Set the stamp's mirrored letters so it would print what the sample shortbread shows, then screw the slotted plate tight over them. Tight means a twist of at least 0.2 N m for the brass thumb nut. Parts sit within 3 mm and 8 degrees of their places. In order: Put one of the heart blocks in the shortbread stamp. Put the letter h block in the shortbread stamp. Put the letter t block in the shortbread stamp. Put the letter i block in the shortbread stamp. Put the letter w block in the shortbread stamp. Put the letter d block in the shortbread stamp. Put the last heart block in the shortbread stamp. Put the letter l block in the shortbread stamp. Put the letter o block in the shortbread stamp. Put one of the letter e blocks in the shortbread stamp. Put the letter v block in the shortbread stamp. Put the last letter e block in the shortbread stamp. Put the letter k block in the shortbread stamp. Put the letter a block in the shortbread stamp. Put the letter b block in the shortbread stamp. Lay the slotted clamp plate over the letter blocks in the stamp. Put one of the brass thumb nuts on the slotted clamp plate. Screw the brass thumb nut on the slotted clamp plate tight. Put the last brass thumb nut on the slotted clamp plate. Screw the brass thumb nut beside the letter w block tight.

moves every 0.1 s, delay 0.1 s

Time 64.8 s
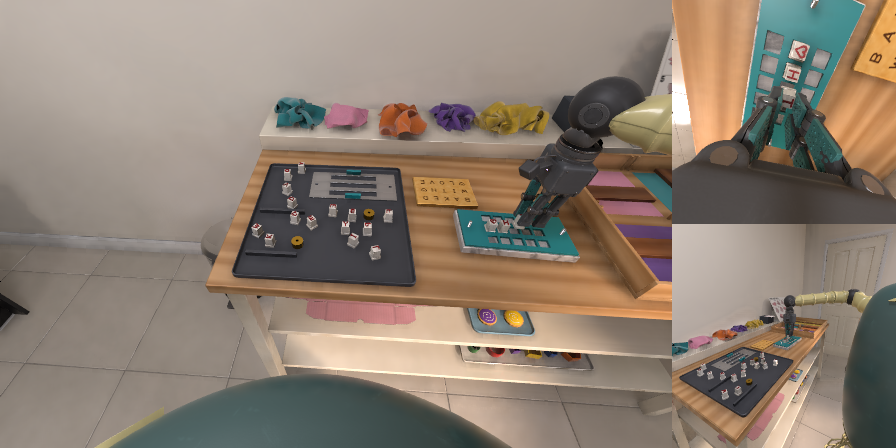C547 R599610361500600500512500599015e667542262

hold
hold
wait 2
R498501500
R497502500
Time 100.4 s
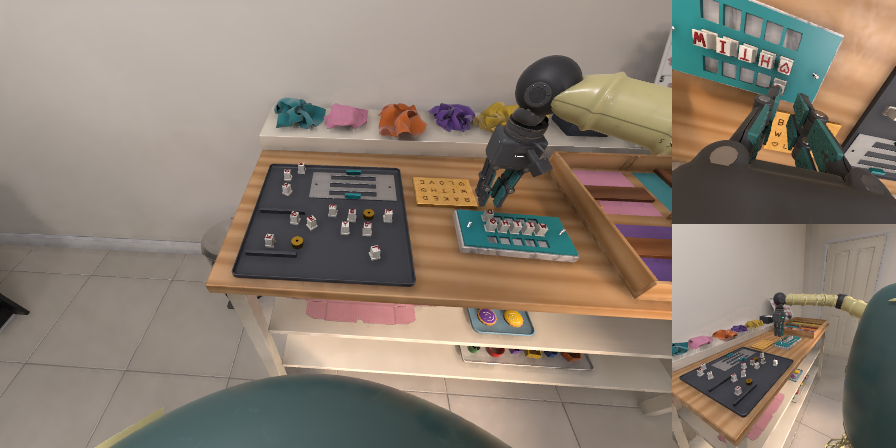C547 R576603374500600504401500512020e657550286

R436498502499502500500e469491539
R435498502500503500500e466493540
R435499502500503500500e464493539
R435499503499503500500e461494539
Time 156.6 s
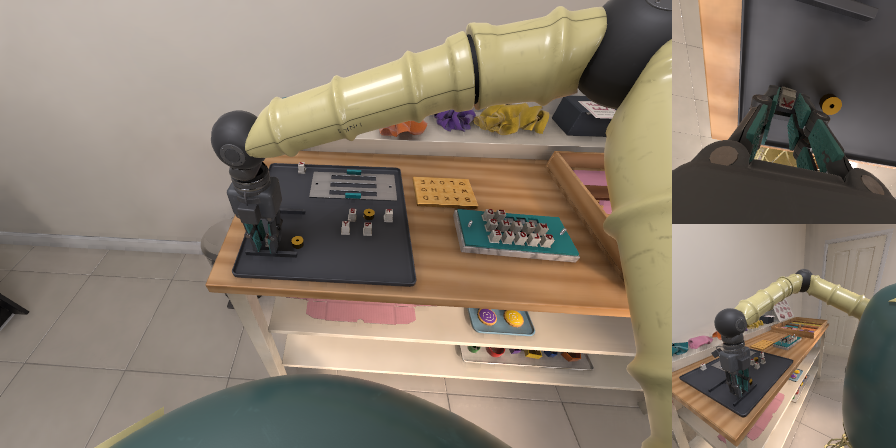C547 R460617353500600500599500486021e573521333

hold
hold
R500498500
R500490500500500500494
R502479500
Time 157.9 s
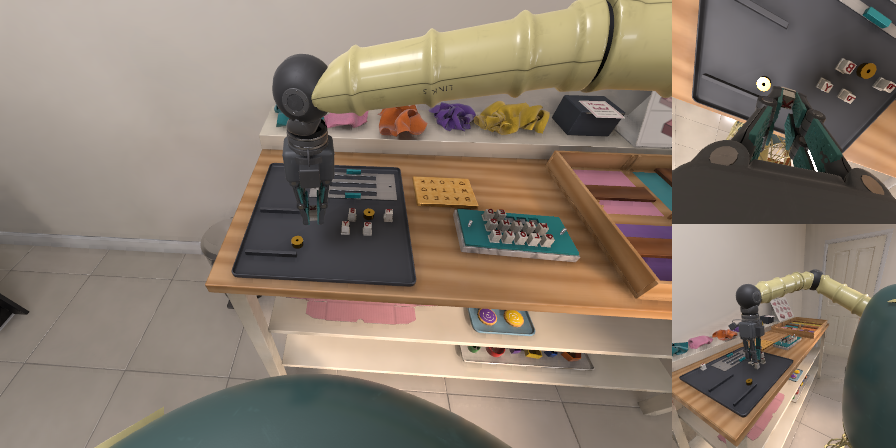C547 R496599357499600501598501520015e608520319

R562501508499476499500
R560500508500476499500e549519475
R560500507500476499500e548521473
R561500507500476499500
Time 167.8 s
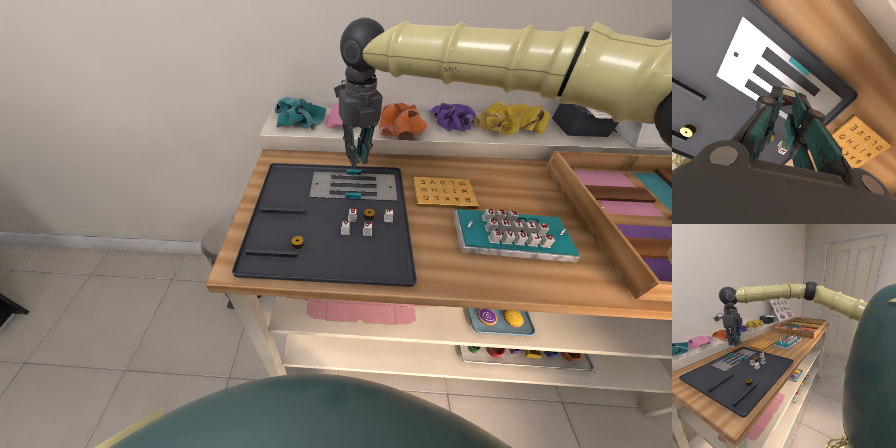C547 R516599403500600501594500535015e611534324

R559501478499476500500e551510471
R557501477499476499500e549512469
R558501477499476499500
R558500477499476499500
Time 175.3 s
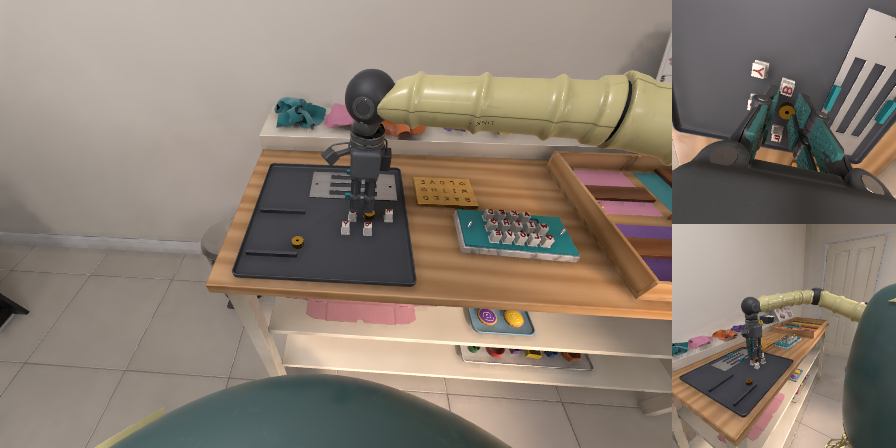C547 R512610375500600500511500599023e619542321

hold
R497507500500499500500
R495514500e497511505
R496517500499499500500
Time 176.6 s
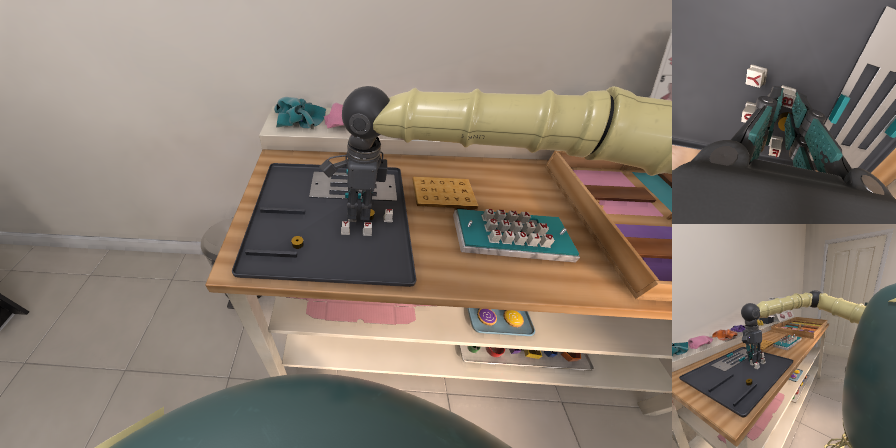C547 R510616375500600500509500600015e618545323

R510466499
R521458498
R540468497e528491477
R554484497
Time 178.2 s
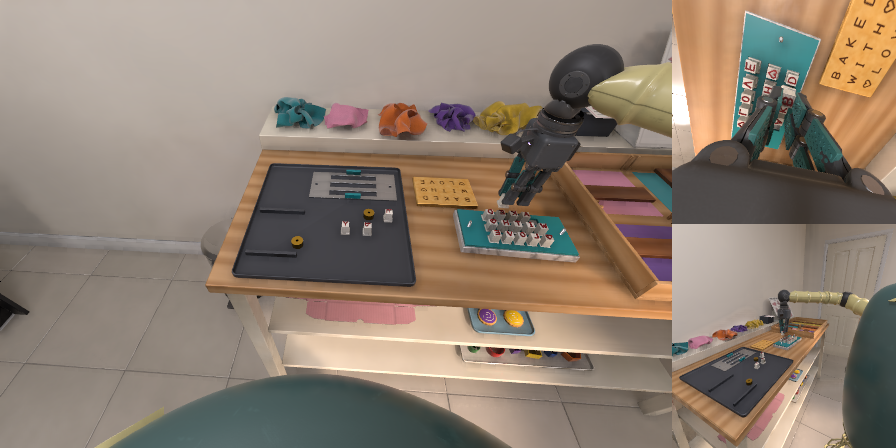C547 R597600368500600500512500599015e666548267

R541516497
R523522499e507515490
R509521500
R502515500
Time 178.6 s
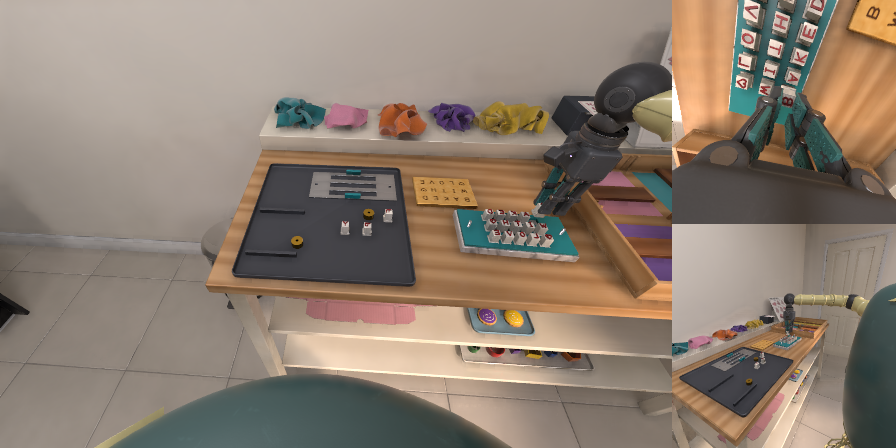C547 R613608367500600499512501599015e670553261

R499507500
hold
hold
hold
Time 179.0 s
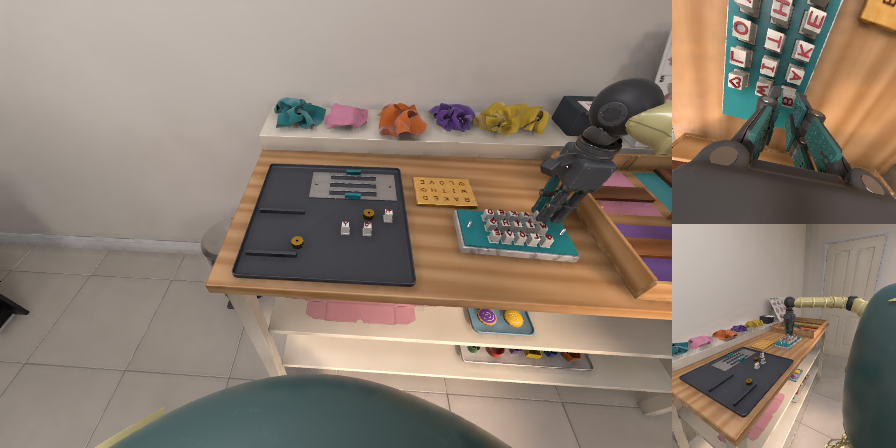C547 R613611367500600500512500599015e670554261

hold
hold
R498499501
hold
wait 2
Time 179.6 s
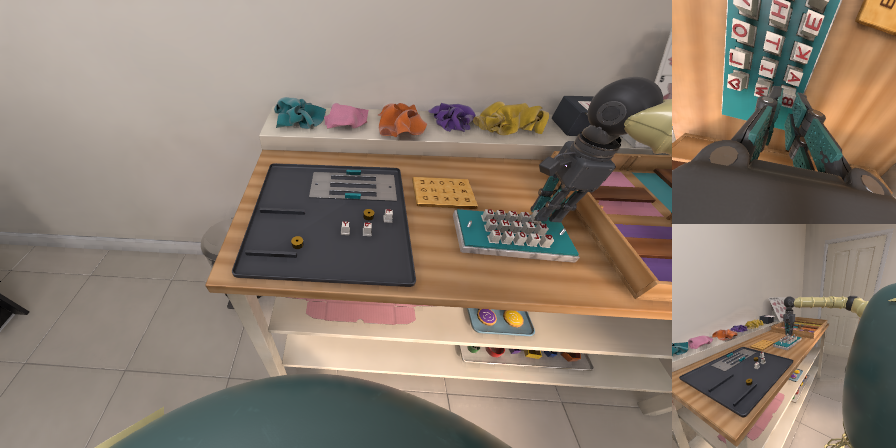C547 R613611367500600500512500599015e670554262

R500501500
R500502500
R499502500
R499503500
R499504500
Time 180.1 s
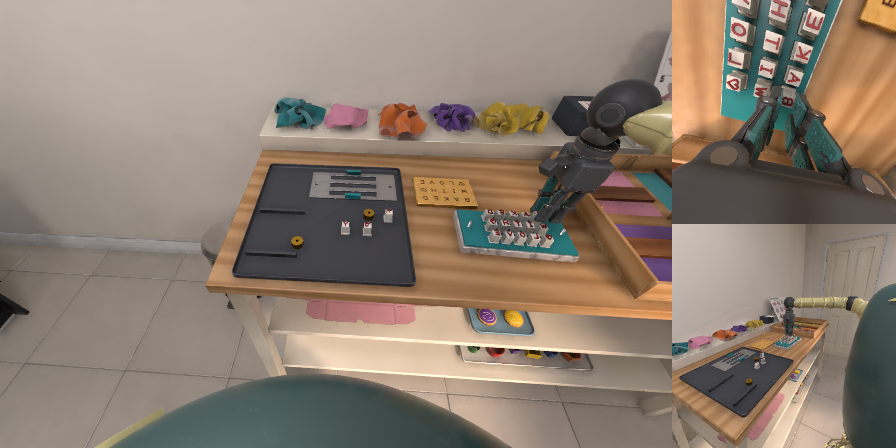C547 R613612367500600500512500599015e670554262

R500504500
R499504500500501500500
hold
hold
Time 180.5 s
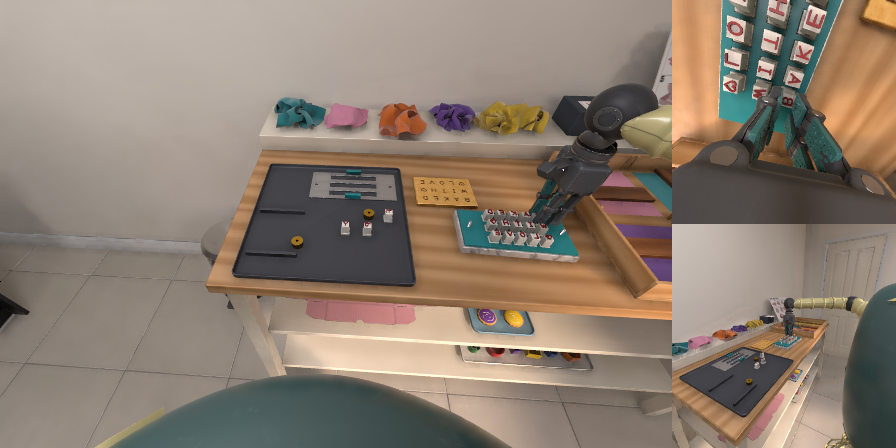C547 R613613367500600500513500599015e670555262

R500500501
hold
R500500501
R500500501501500500515
R500500501501500500506
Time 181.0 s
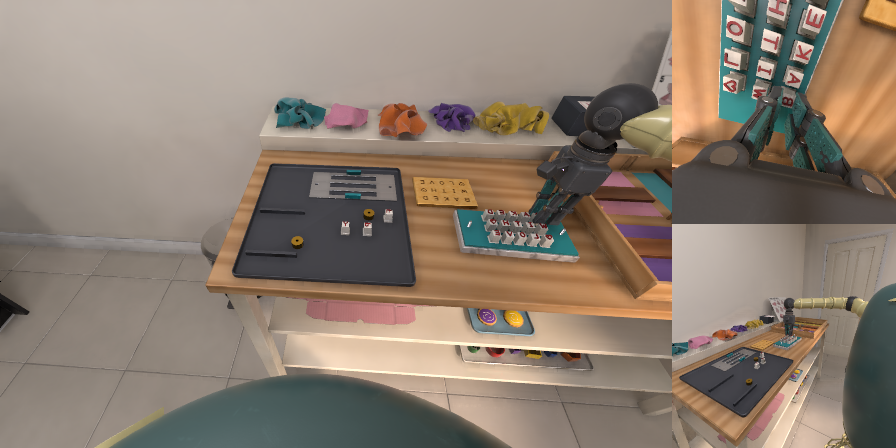C547 R613613367500600500512500599015e670555262

hold
hold
R499498500
R499493500
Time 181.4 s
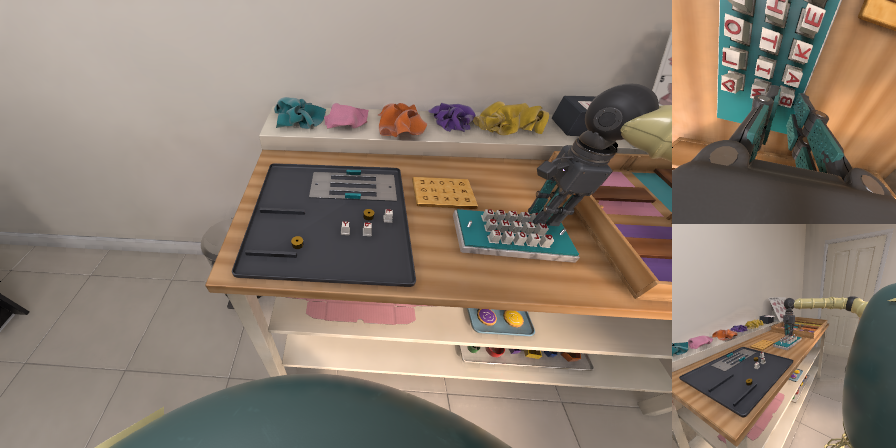C547 R613613368500600500512500599021e670555262

R499487500
R499483500
R498481501
R488483505
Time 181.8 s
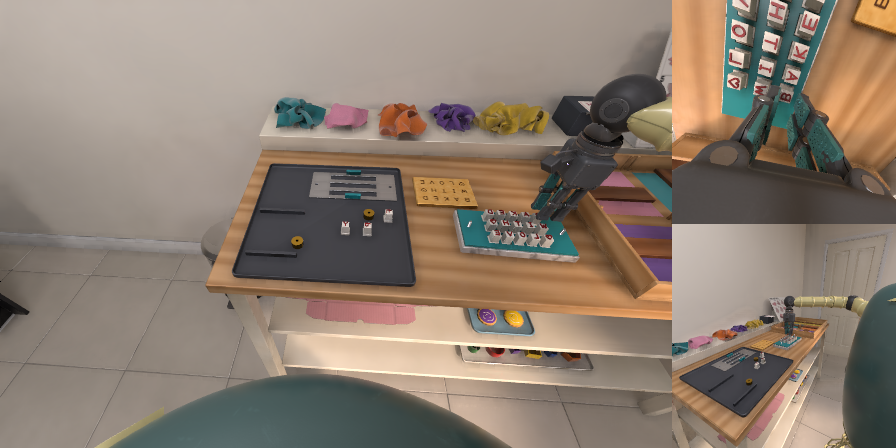C547 R613607368500600501512499599021e670552262

R475487509
R459492514e486494529
R448496518500499500540e480495539
R443499521499499500540e476495544
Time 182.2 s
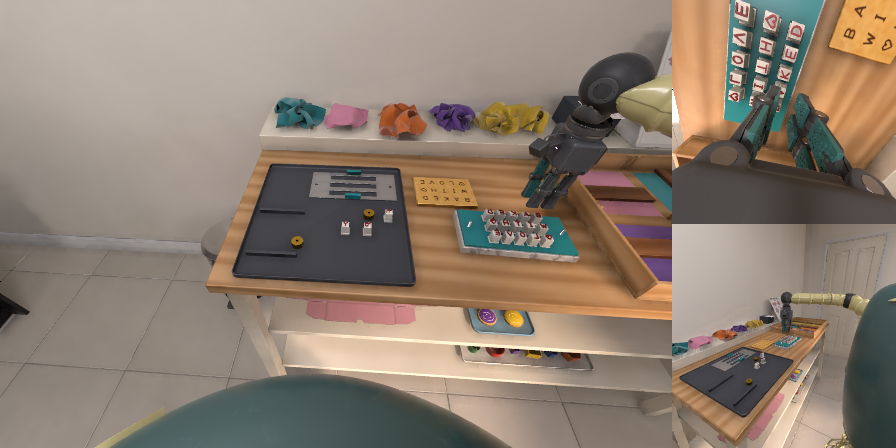C547 R600602372500600500512500599021e664548274

R442499522500499500540
R442499522500499500540
R443499521500499500540
R443500521501499501535e468497540
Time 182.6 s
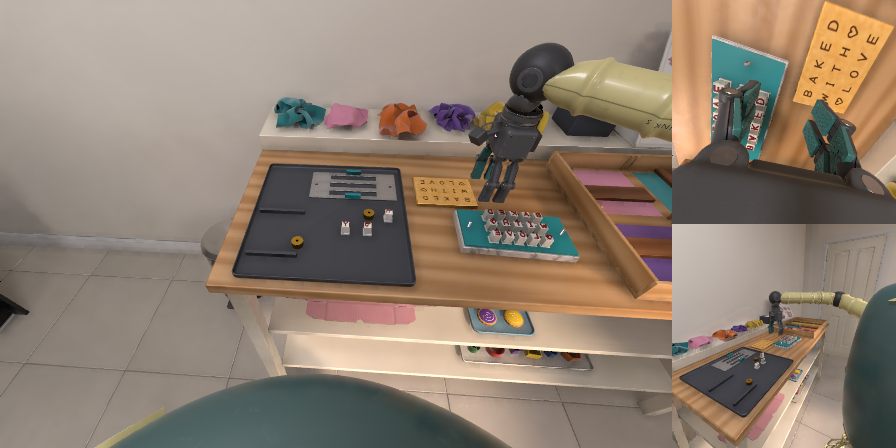C547 R572602383500600499510501599101e651545293

R443500520501499501500e466499539
R443500520e463499539
R442500520501498500500
R442500520
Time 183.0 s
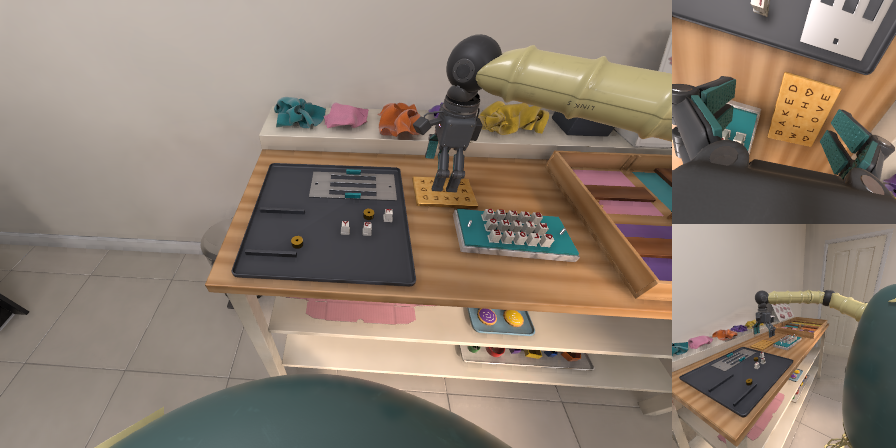C547 R550602391500600500509500600112e634544310

R443500520
R443502520500499500500
R444504520e454504531
R448512519501499501500
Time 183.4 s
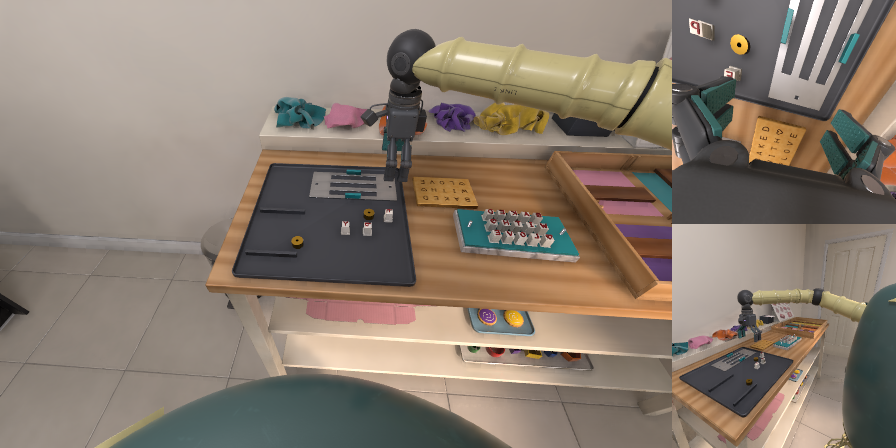C547 R525602400501600499507501600112e614543325

R456520516
R472523510
R487522505
R498513502
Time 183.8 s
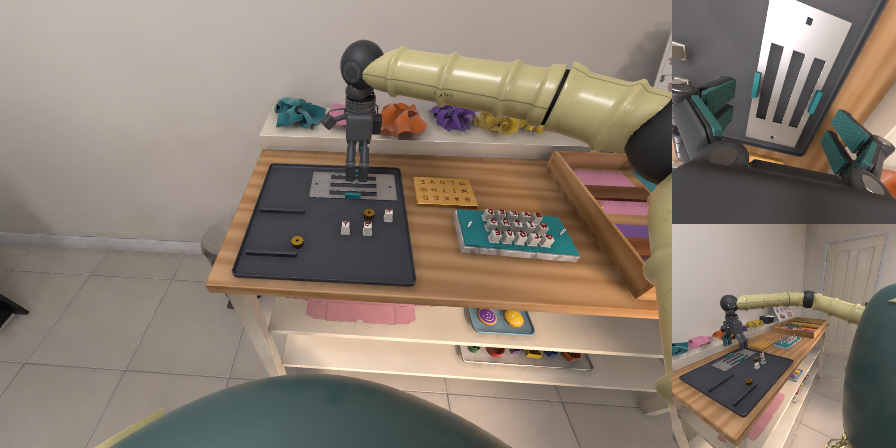C547 R509611406500600500507500600112e603548332

R501504501
hold
hold
hold
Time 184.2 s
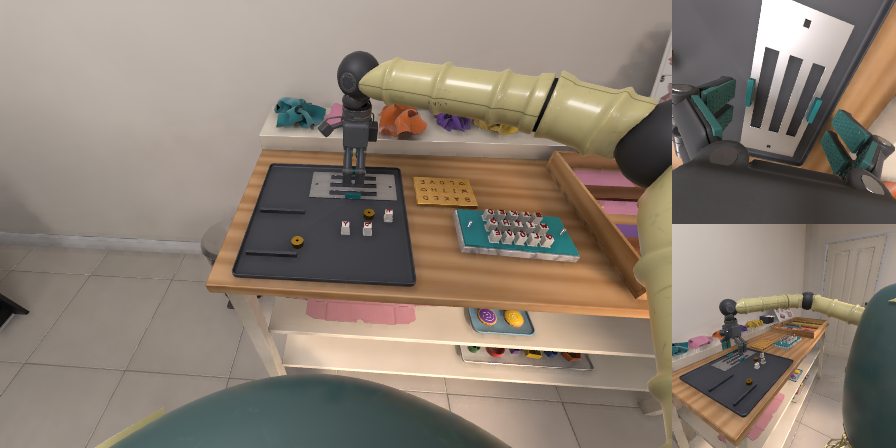C547 R508613406500600500507500600112e603548332

hold
R501500499
hold
hold
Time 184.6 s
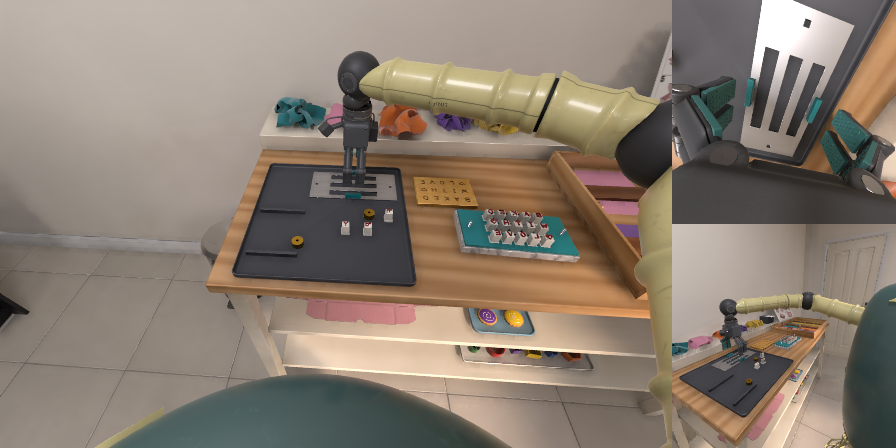C547 R509613406500600500507500600112e604548332

R500500500
hold
hold
R500508499
R500516499
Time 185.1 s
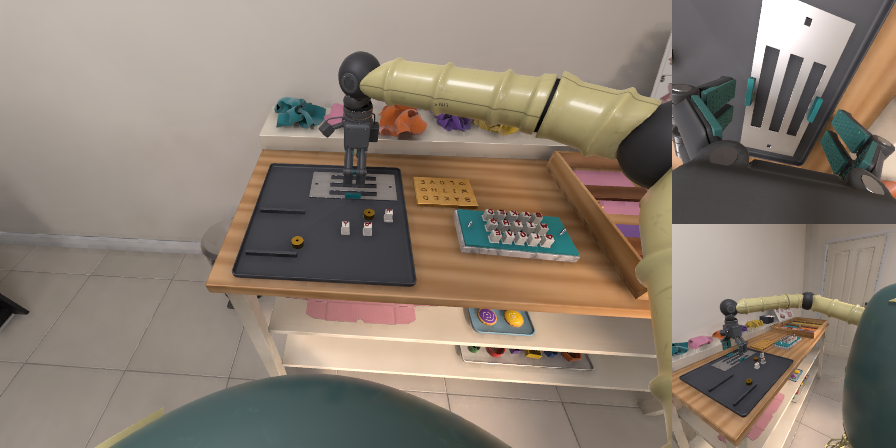C547 R509614406500600500507500600112e604549332

R500520500
R500519500
R499516499
R499511499
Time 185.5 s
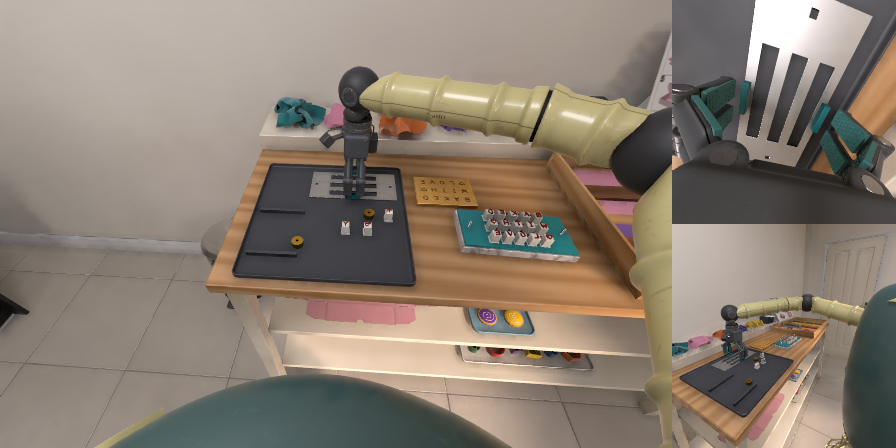C547 R509622406500600500507500600112e604553332

R500506500
R500503500500500500482
hold
hold
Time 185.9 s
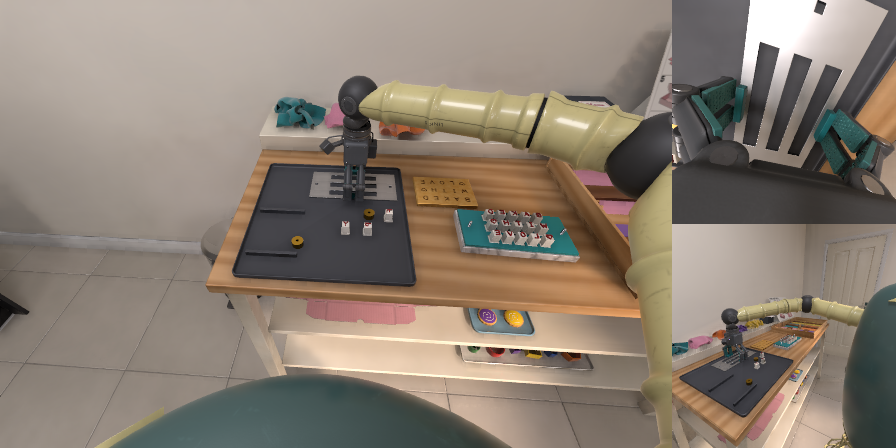C547 R509624406500600500507500600106e604554333

hold
R500498500
R500489500
R501476499
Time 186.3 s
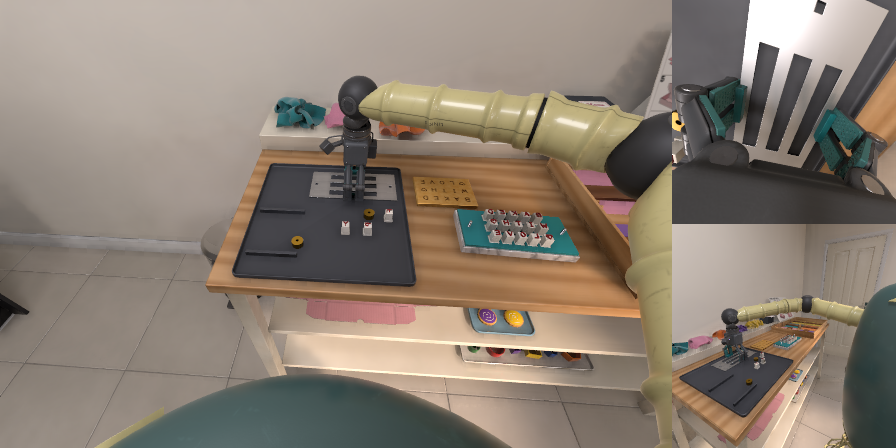C547 R509623406500600500507500600106e604553332

R508460496e506482494
R519452491e517478487
R536464482e533483479
R551483474499501500500e546490471
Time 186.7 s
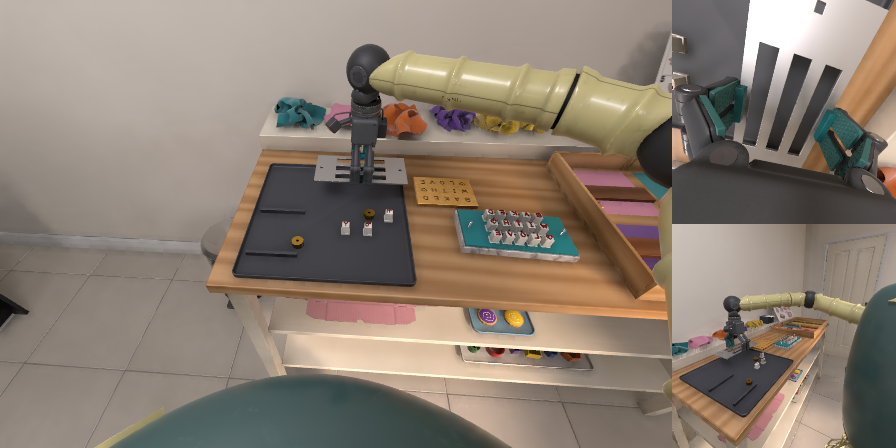C547 R517606401500600501506499600106e612545327

R558496471499502500500e552498466
R558498470e550499464
R557499470e549501461
R559499469499501499500e547501458
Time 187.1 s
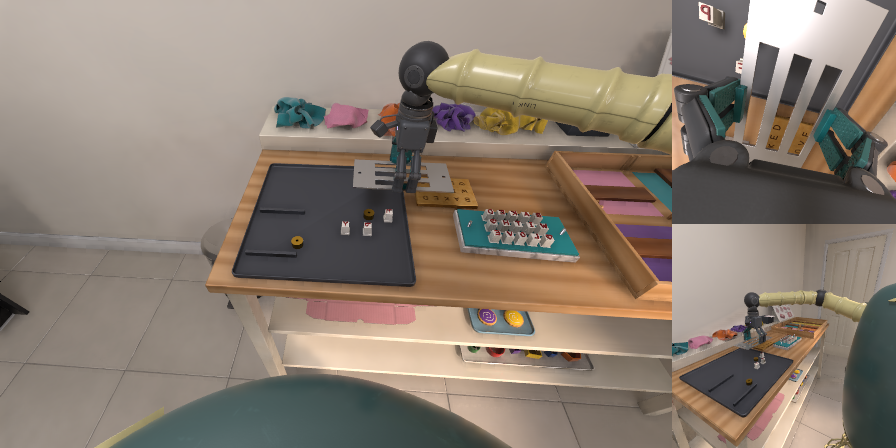C547 R542605389500600501508499600106e634544311

R560500469499502500500e546504455
R560500469499502500500e543506454
R558501469
R559501470499501499500
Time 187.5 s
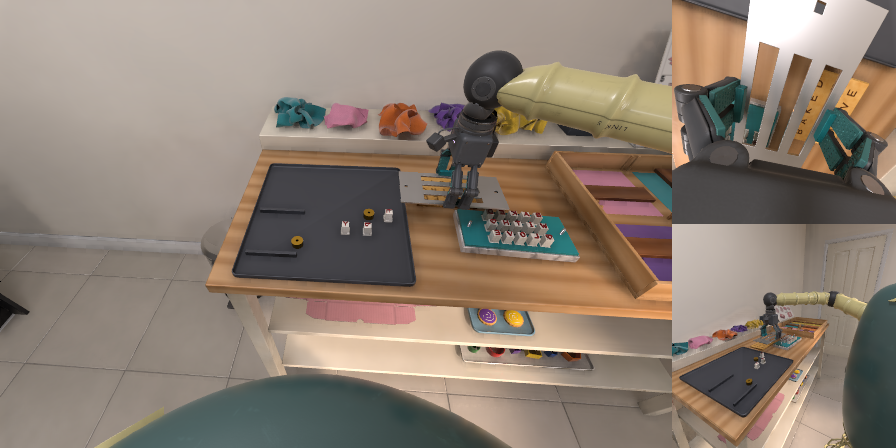C547 R567605375499600501510499599106e653546290

R559501470499502499500
R557502471e531509449
R547507476
R535513482
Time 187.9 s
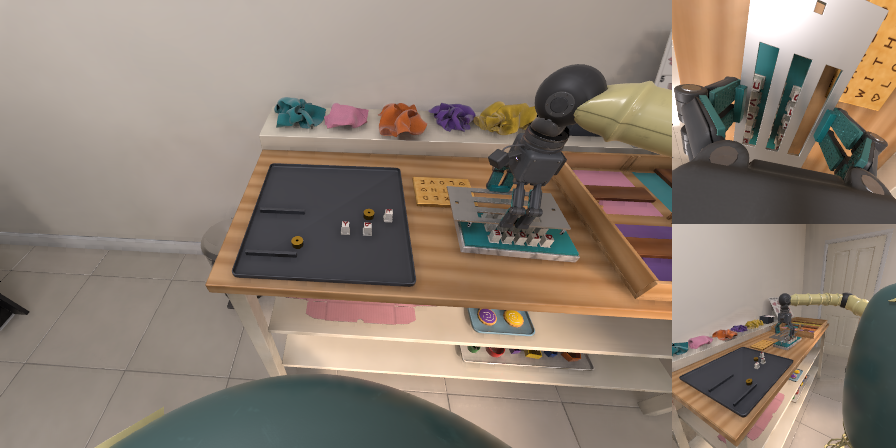C547 R591606363500600501512499599106e666549269

R518515491
R506514497
R500508501
hold
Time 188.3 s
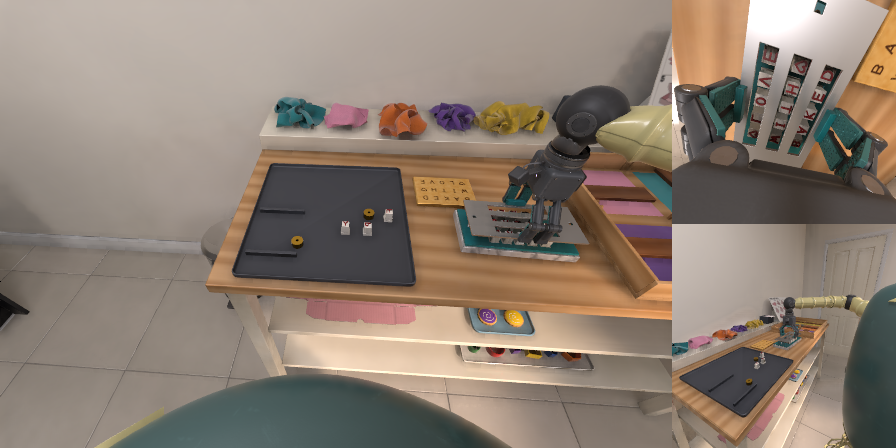C547 R596612361500600500512500599106e668552265

hold
hold
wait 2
R499500500
R498500500
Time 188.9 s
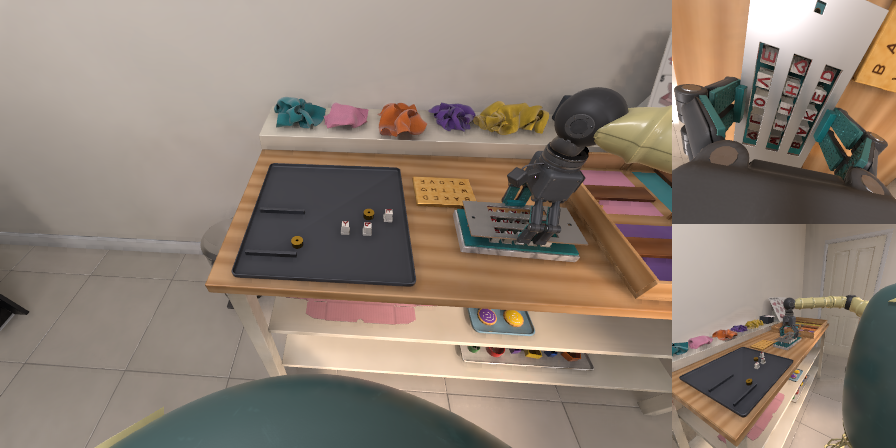C547 R596612361500600500512500599106e668552265

hold
hold
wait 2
R500500501
R500502501
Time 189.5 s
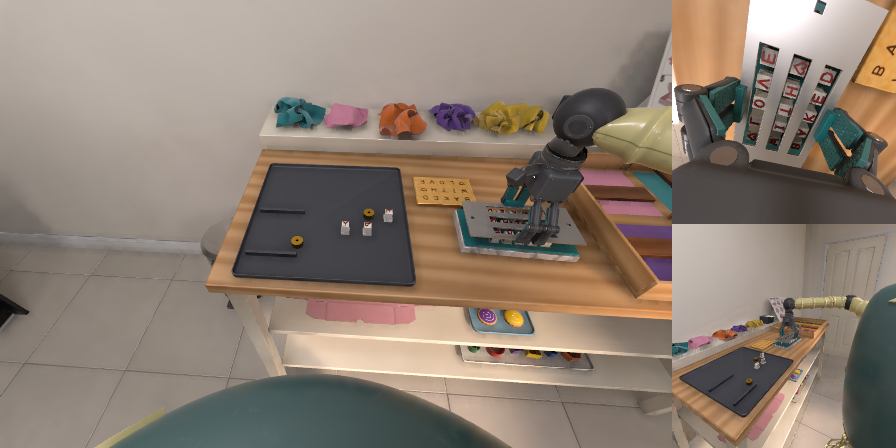C547 R596612361500600500512500599106e668552265

R500504500
R500504500
R499504500
R499504500
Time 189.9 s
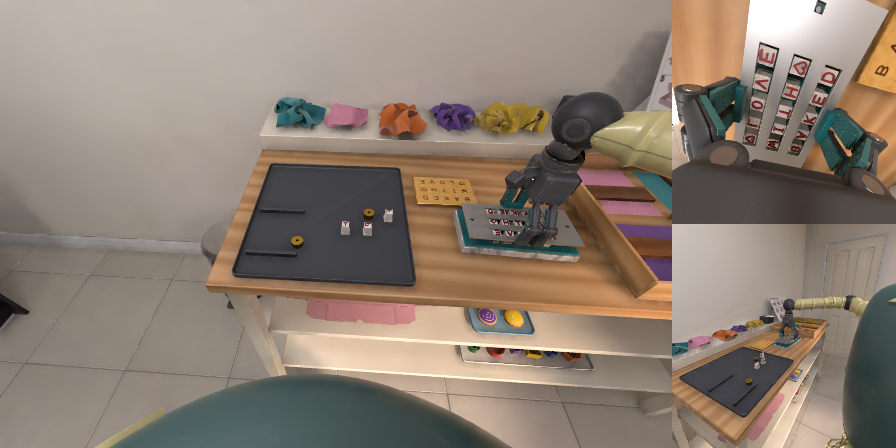C547 R596614361500600500512500599106e668553266

R499505500
R500505500
R500505500
R499504500
